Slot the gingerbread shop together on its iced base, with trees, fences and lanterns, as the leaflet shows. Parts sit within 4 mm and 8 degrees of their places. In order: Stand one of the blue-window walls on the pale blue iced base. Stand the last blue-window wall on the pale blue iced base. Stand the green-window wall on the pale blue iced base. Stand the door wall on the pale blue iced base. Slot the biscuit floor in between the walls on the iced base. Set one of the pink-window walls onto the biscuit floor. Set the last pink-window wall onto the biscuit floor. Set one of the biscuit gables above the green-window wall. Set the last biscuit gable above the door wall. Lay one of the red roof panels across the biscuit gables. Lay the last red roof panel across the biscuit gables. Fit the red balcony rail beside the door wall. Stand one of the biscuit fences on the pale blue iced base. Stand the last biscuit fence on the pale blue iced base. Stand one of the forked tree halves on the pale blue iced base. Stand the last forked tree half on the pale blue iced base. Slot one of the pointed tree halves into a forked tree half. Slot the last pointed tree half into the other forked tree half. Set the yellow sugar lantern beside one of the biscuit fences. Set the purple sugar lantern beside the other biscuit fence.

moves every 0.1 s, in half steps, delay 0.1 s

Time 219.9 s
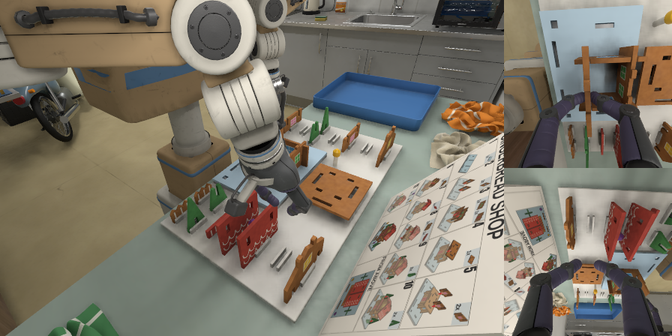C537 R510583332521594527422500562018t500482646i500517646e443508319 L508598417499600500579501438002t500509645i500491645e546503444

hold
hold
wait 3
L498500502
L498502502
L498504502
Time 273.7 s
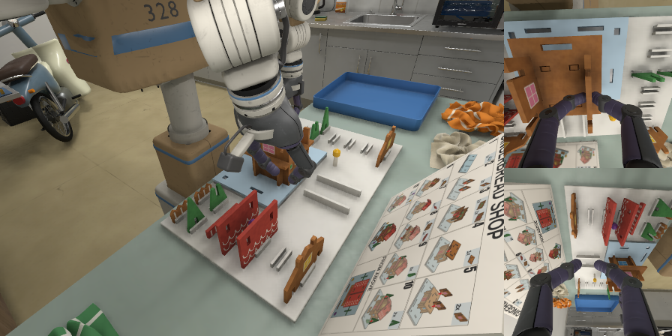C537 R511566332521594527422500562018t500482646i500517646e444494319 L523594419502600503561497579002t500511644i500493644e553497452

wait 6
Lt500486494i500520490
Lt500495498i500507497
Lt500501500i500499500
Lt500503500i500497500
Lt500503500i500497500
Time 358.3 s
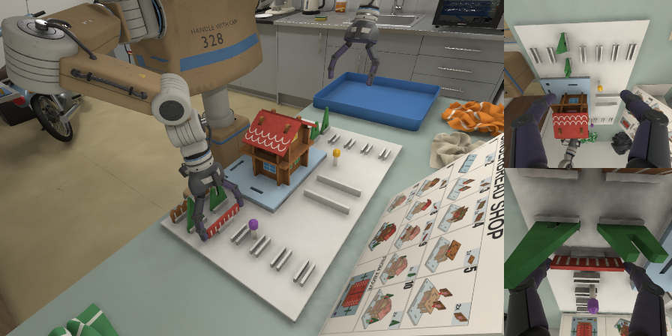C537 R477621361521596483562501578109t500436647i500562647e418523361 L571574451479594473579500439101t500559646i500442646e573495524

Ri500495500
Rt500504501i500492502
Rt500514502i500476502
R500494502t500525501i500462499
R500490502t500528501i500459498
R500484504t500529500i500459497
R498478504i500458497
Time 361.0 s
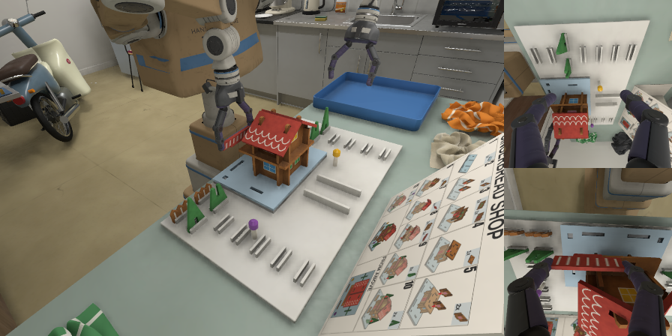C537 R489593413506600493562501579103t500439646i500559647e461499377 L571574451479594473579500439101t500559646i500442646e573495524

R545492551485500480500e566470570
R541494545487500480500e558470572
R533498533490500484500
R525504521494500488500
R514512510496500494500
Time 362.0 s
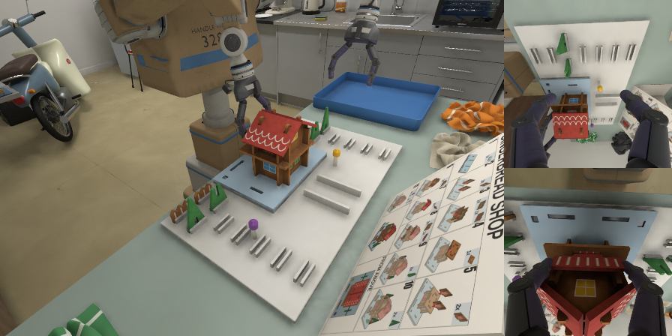C537 R501596422521596482562501578103t500439646i500559647e477497393 L571574451479594473579500439101t500559646i500442646e573495524

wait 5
R494498500
hold
hold
hold
R498500500
hold
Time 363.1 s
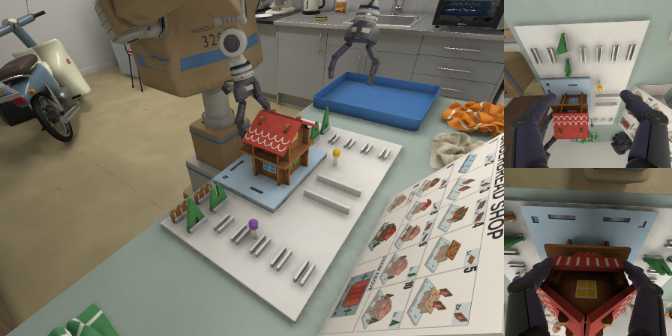C537 R501596422521596482562501578103t500439646i500559647e477497393 L571574451479594473579500439101t500559646i500442646e573495524

R496502500
hold
R496500500502498500500
hold
hold
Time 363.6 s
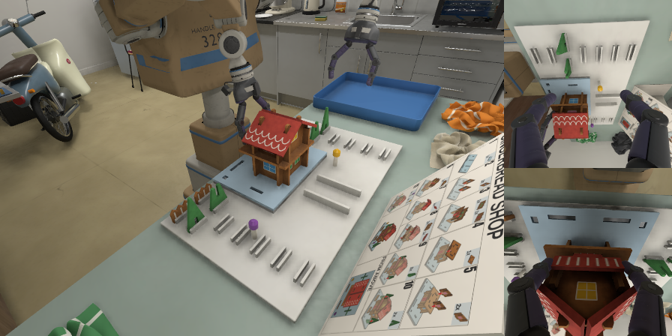C537 R501597422521596483561501579103t500439646i500559647e477498392 L571574451479594473579500439101t500559646i500442646e573495524

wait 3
R500498500
hold
R498500500
hold
R496502502
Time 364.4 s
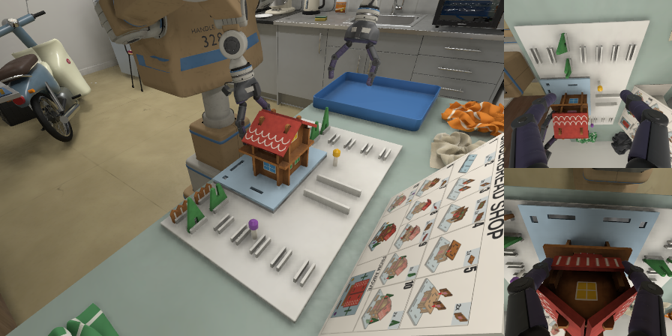C537 R501597422521596483561501579103t500439646i500559647e477498392 L571574451479594473579500439101t500559646i500442646e573495524

hold
R496502500
R498500500
hold
hold
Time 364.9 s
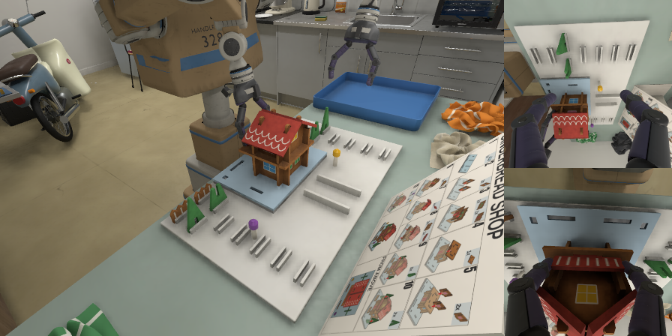C537 R501598422521596483561501579103t500439646i500559647e477499392 L571574451479594473579500439101t500559646i500442646e573495524

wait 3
R496500500
R498502500
R498504500
hold
R498500502
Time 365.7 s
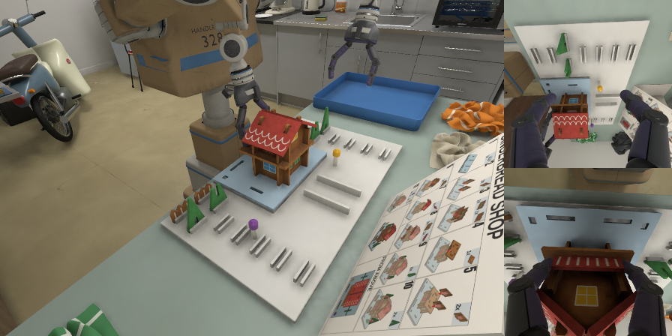C537 R501599422521596483561501579103t500439646i500559647e477500392 L571574451479594473579500439101t500559646i500442646e573495524

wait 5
Rt500514501i500479501
Rt500499500i500500501
Rt500498500i500502500
hold
hold
Rt500498500i500502500
Rt500492500i500509500
Ri500510500
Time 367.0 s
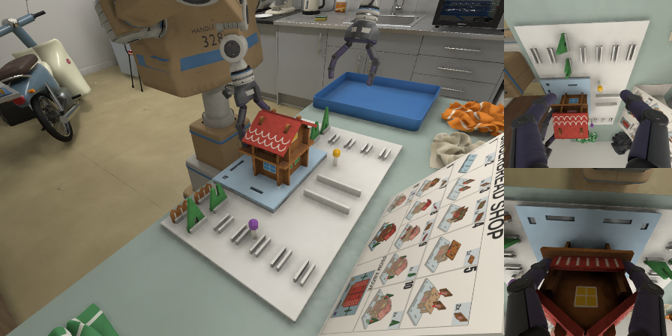C537 R501599422521596483561501579114t500434646i500565647e477500392 L571574451479594473579500439101t500559646i500442646e573495524

Rt500495500i500506500
Ri500501500
Rt500501500
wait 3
R494494502
R492490504
R488482508
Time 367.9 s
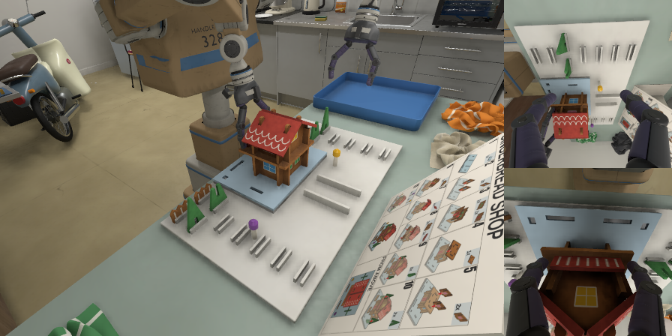C537 R500599422521596483561501579124t500430646i500570647e477499392 L571574451479594473579500439101t500559646i500442646e573495524

R484478508
R478478503502500502500t500504501i500494502
R470480491504502508500t500504500i500496500
R461484469510502514500
R453488449517500520500t500501500i500499500
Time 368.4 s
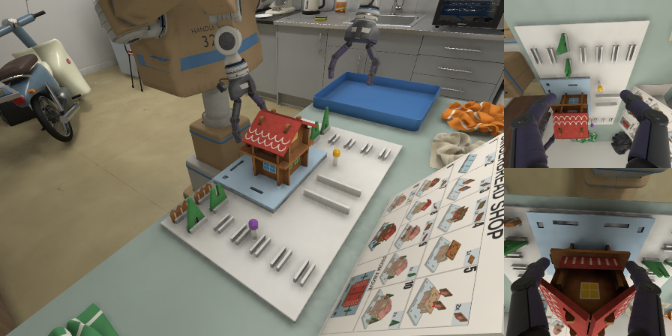C537 R495594422518597485562501579116t500433647i500566648e472496388 L571574452479594472579500439101t500559646i500442646e573495524

R446494435517496522500t500510502i500486503e402508415
R444500432517490520500t500508500i500492499
R444506432512482512500t500509499i500492498
R444512436508474506500t500506498i500496497
R444516438506468502500t500505499i500492499e407524459
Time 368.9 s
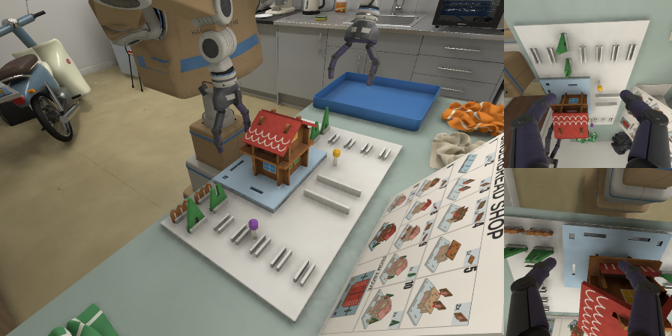C537 R482594405504600499554498584096t500443647i500556647e445500369 L571574451479594473579500439101t500559646i500442646e573495524

R446516439504466498500t500505500i500488500
R448516439504466496500t500507500i500488500
R448518443502466496500t500508500i500488500
R455516451502464494500t500508500i500495500
R463512461502464494500t500507500i500495500
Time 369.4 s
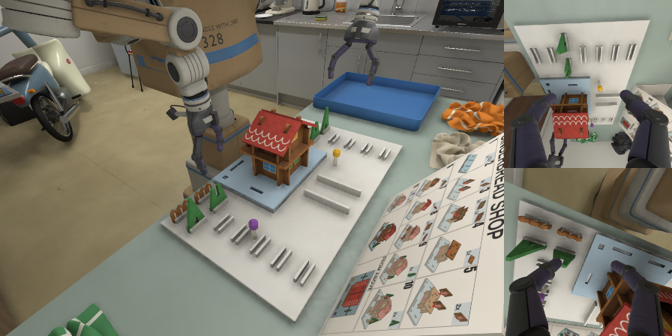C537 R469599391506600505530493595074t500452646i500543647e424506363 L571574451479594473579500439101t500559646i500442646e573495524

R471510469500464492500t500507500i500495500
R475508475498466492500t500508500
R475508479500466492500t500504500i500495500
R477506479500466490500t500505500i500495500
R477508479500464490500t500505500i500495500
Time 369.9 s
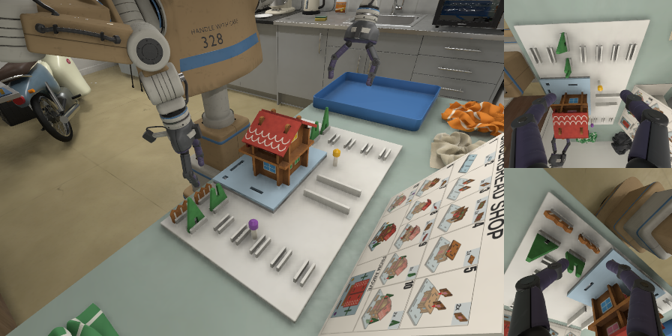C537 R461603382511599509496491599055t500463646i500535647e404514364 L571574451479594473579500439101t500559646i500442646e573495524

R477508479500464490500i500495500
R475508479500466492500t500505500i500495500
R475506479500466492500t500505500i500495500
R475508479500466490500t500505500i500495500
R477508479500466490500t500505500i500495500
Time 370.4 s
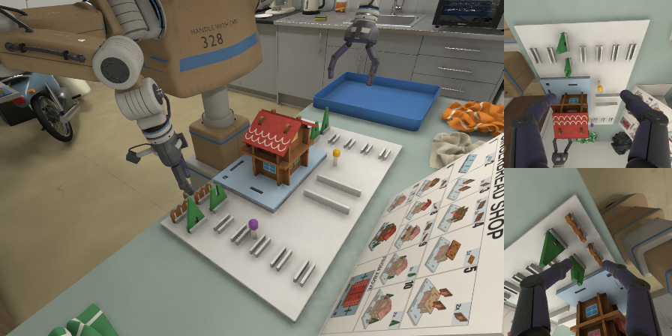C537 R455605376516598514464492593041t500470646i500528647e393519367 L571574451479594473579500439101t500559646i500442646e573495524

R477508479500466490500t500505500i500495500
R477508479500464492500t500506499i500491498
R477508479498466492500t500513496i500481494
R477506479498466490500t500505500i500496500
R477508481500468490500t500502500i500498500
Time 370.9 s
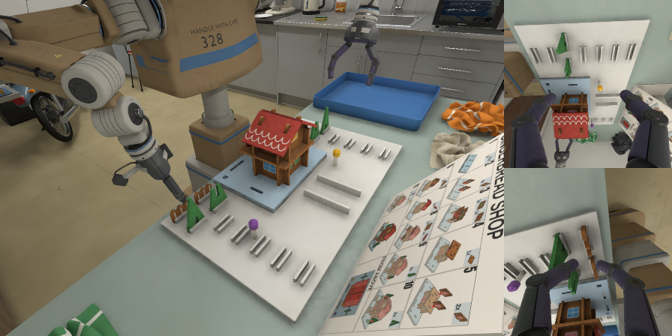C537 R449608370519596520437496578015t500482644i500514644e388522370 L571574451479594473579500439101t500559646i500442646e573495524

R480510483500470492500t500504499i500495499
R484514486500476494500t500500501i500500501
R490518490500482496500t500503499i500495499
R496524496t500498501i500502501
R498528500t500498501i500505502
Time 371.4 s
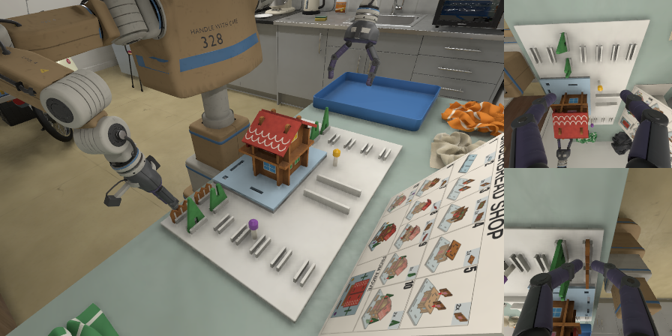C537 R445613365520595525422500562011t500484645i500512645e388522370 L571574451479594473579500439101t500559646i500442646e573495524

R498528502
R498524502
R500518504
R500512504
hold
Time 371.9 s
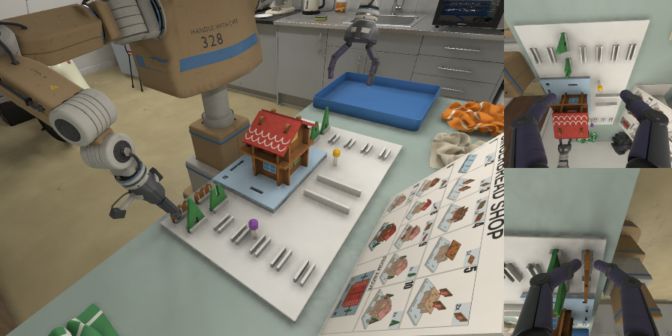C537 R445620365520595525422500562019t500482646i500517647e390523369 L570574451479594473579500439101t500559646i500442646e573495524

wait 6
R500496504
hold
hold
hold
R502498504t500502500i500496499
Rt500507498i500489496
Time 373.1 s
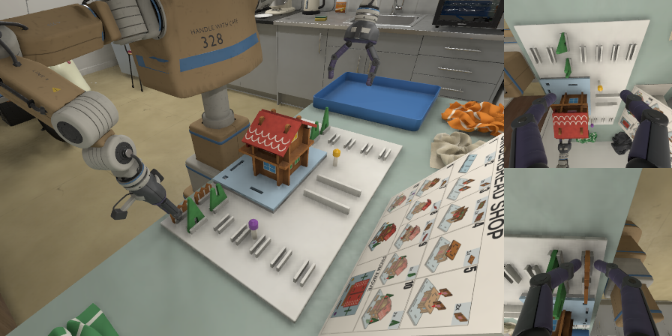C537 R445620366520595525422500562019t500482646i500517647e390523369 L571574451479594473579500439101t500559646i500442646e573495524

R502496504t500505500i500495500
R500496504t500504501i500497501
Rt500502501i500499502
Rt500504501i500496501
Rt500505500i500495500
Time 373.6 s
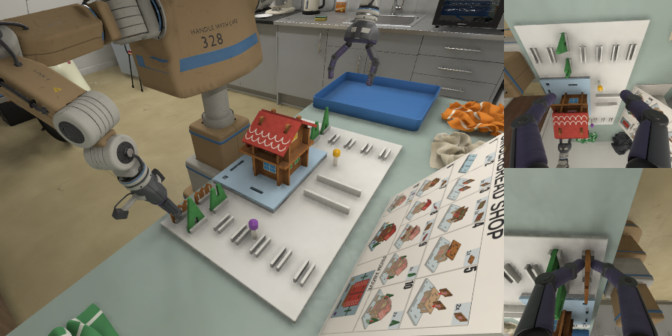C537 R446620366520595525422500562007t500488646i500511647e391523368 L571574451479594473579500439101t500559646i500442646e573495524

Rt500505498i500493497
Rt500513493i500481490
Rt500520488i500470481
Rt500522487i500468479
R500494502t500522488i500467480
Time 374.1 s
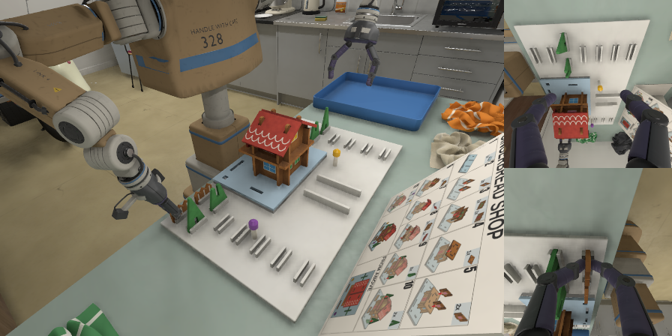C537 R446620366520595525422500562002t500491645i500509646e391523368 L571574451479594473579500439101t500559646i500442646e573495524

R500490502
R500482502
R498476502
R498466504
R500458506
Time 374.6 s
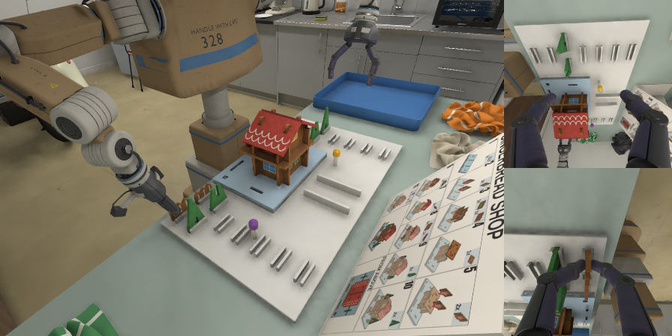C537 R445617366520595525422500562001t500491645i500509646e389523369 L571574451479594473579500439101t500559646i500442646e573495524

R502456514
R509456524
R523468541
R538480557
R550490571
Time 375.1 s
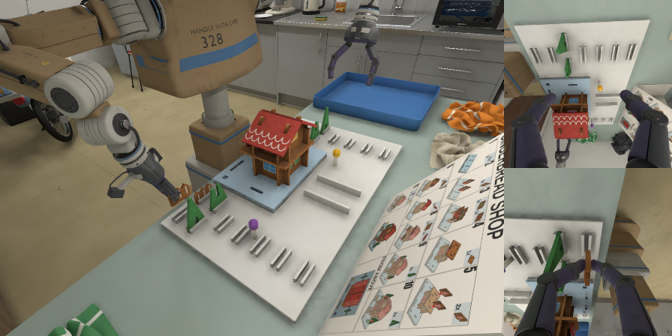C537 R449608372520595524422500562001t500491645i500509646e388522370 L570574451479594473579500439101t500559646i500442646e573495524

R554494577
R556496580
R558496582502500500500
R556500580
R558506580
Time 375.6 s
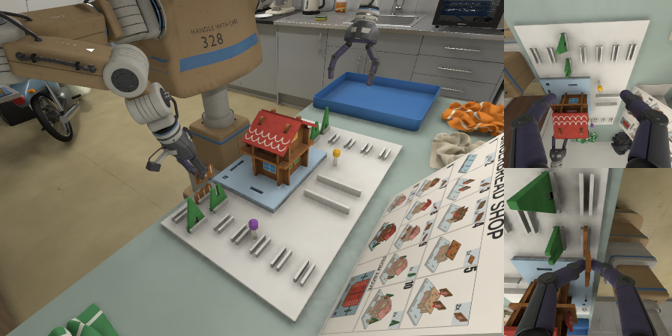C537 R463607391519595525422500562001t500491645i500509646e404519364 L571574451479594473579500439101t500559646i500442646e573495524

R556512578
R554516573502500500500
R544516559
R533516545
R519514529
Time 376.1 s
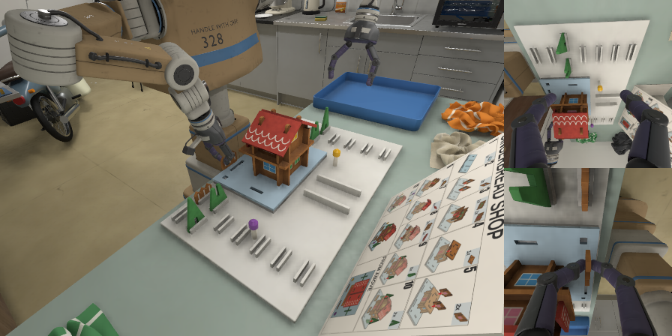C537 R477612408518595525422499562001t500491645i500509646e427521361 L571574451479594473579500439101t500559646i500442646e573495524

R513512520
R506506512
R504504508
hold
hold
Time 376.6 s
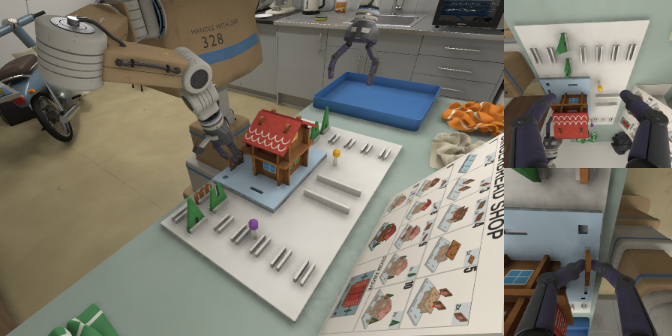C537 R480615412519595525422499562001t500491645i500509646e431524362 L571574451479594473579500439101t500559646i500442646e573495524

hold
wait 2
R500500502
R500502502502500500500
R498504502
R498502502504498502500
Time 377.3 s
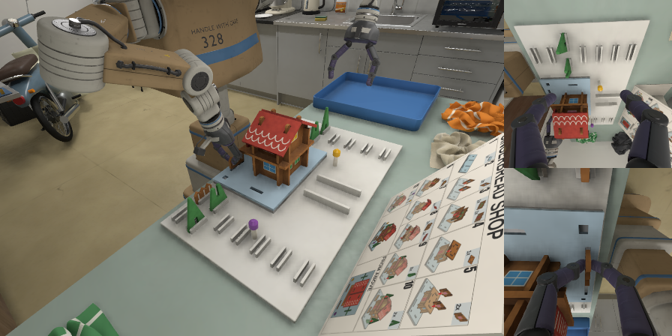C537 R480615412519595526422498562001t500491645i500509646e430524362 L571574451479594473579500439101t500559646i500442646e573495524

hold
hold
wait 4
R498498502500502500500
R498500504
hold
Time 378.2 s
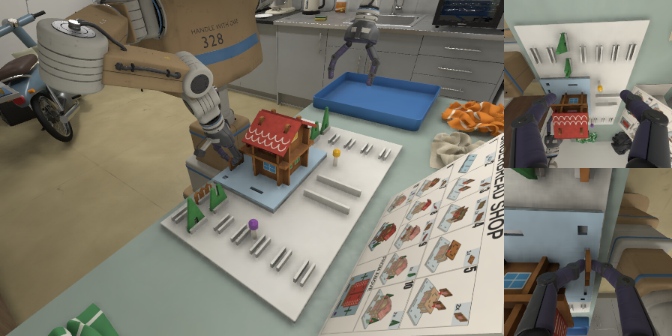C537 R480616412518594528422497562001t500491645i500509646e430525362 L571574451479594473579500439101t500559646i500442646e573495524

R500500502
R500500502
R500500502
R498500502
hold
hold
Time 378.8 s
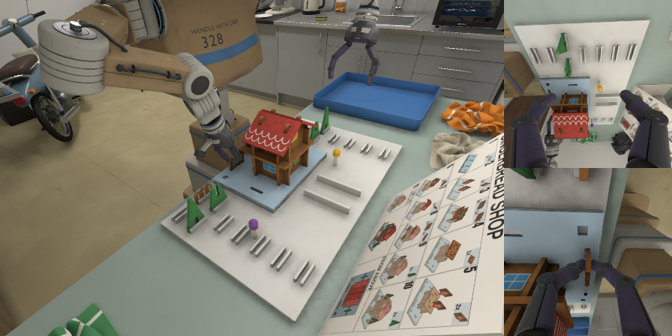C537 R480616412518594528422497562001t500491645i500509646e430525362 L571574451479594473579500439101t500559646i500442646e573495524

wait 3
R498498502
R498496502t500521489i500467479
R500494502
hold
R500494502
hold
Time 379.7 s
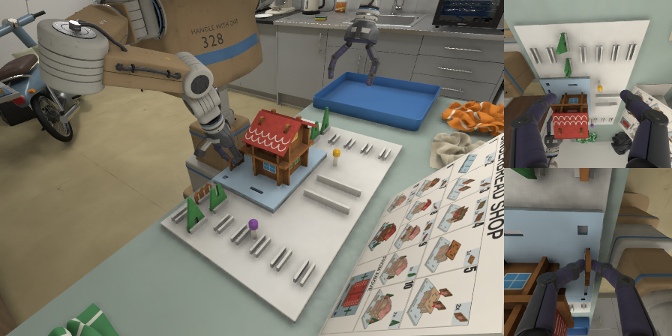C537 R480616412518594528422497562001t500491645i500509646e430524362 L571574451479594473579500439101t500559646i500442646e573495524

hold
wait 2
R500498502498498500500
R500500502
hold
R498500502
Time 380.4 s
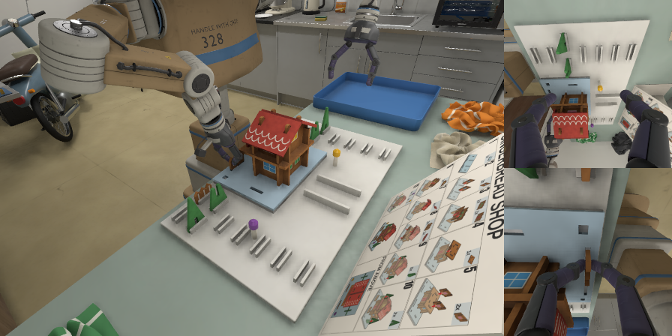C537 R480616412518595527421497562001t500491645i500509646e431524362 L571574451479594473579500439101t500559646i500442646e573495524

R498500502
R498502502
hold
R500500502
R500500502
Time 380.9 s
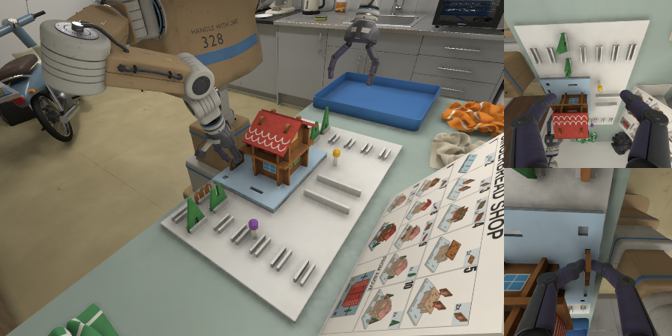C537 R480617412518595527421497562001t500491645i500509646e431525362 L571574451479594473579500439101t500559646i500442646e573495524

hold
hold
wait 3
R498500502
R498502502
R498504502
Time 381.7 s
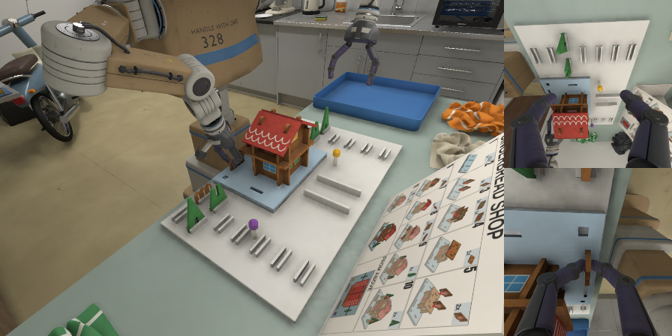C537 R480617412518595527421497562001t500491645i500509646e431526362 L571574451479594473579500439101t500559646i500442646e573495524

R500504502
R500502502
hold
hold
R498500502
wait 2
R498498502
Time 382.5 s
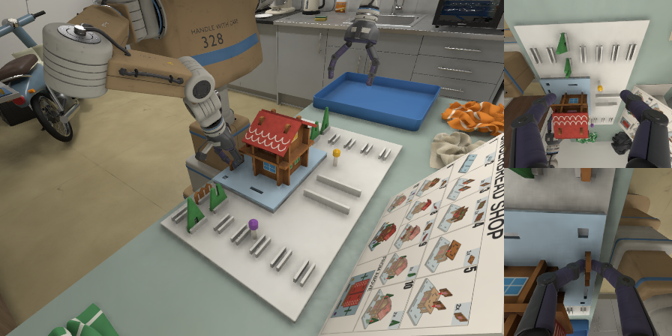C537 R480618412518595527421497562002t500490646i500509646e431526362 L571574451479594473579500439101t500559646i500442646e573495524

Rt500516492i500474485
Rt500506498i500490496
Rt500499500i500501500
Rt500497500i500503500
Rt500495500i500505500
Rt500493500i500507500
Rt500494500
Rt500497500
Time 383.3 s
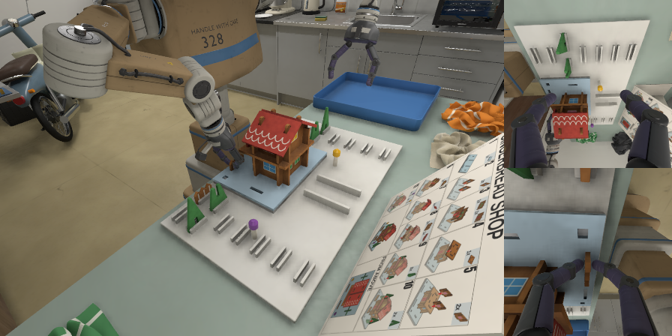C537 R480618412518595527421497562016t500483646i500516647e431526362 L571574451479594473579500439101t500559646i500442646e573495524

hold
hold
R498492500
R496486496
R494476492
R490468490
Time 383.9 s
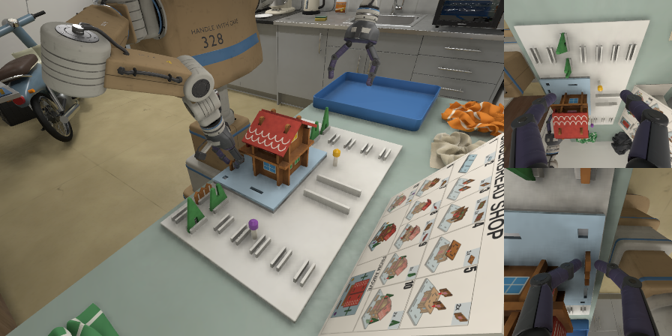C537 R479617411518595527421497562019t500482646i500518647e429525362 L571574451479594473579500439101t500559646i500442646e573495524

R488466488500502500500
R488468486500508500500t500499500i500501500
R484474482500516504500
R481480481498522506500t500497500i500502500
R479486479498528508500t500498500
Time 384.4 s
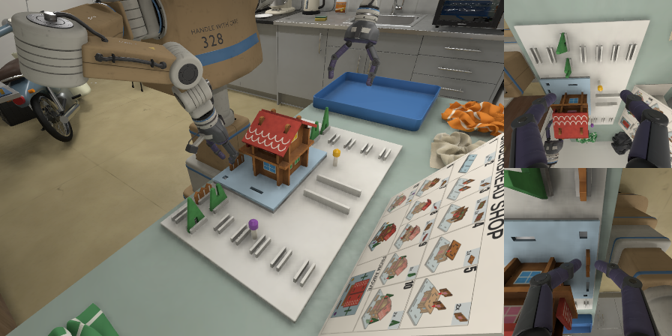C537 R476610407519595526426496568020t500481646i500518647e422521361 L571574451479594473579500439101t500559646i500442646e573495524

R481490477498532508500t500497500i500503500
R479492475498534508500
R481490475498534508500t500497500i500503500
R481490475498534508500
R481492477498534508500t500497500i500503500
